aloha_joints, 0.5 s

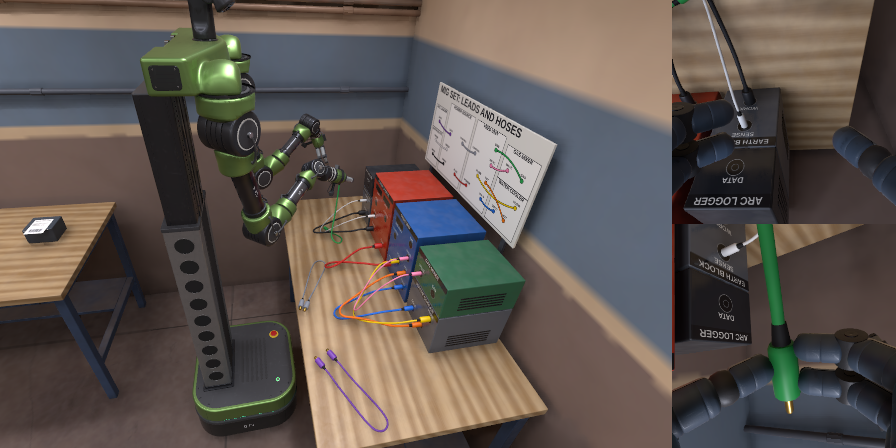R joints -50 9 101 -36 -54 -75, 502 248 326, 37 75 -55, -90 44 0, 12, tips 0 -14 128, 12 14 130, -12 15 130. L joints 35 5 118 -14 -81 -133, 481 494 309, 34 -7 -94, 21 98 0, 60, tips 0 39 137, 12 -38 138, -12 -38 138. Torso joints 772. Base. Camera 145 -1143 1061, 20 80 -56, 98 -21 4
[0.616, 0.088, 2.063, -0.250, -1.418, -2.320, 0.48, 0.000, 0.039, 0.137, 0.012, -0.038, 0.138, -0.012, -0.038, 0.138, -0.877, 0.152, 1.763, -0.624, -0.941, -1.316, 0.09, 0.000, -0.014, 0.128, 0.012, 0.014, 0.130, -0.012, 0.015, 0.130, 0.772, 0.000, 0.000, 0.000]

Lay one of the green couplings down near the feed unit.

[0.616, 0.088, 2.063, -0.250, -1.417, -2.320, 0.47, 0.000, 0.038, 0.137, 0.012, -0.037, 0.138, -0.012, -0.037, 0.138, -0.968, 0.164, 1.932, -0.906, -1.156, -1.029, 0.00, 0.000, -0.009, 0.125, 0.012, 0.010, 0.129, -0.012, 0.012, 0.128, 0.772, 0.000, 0.000, 0.000]
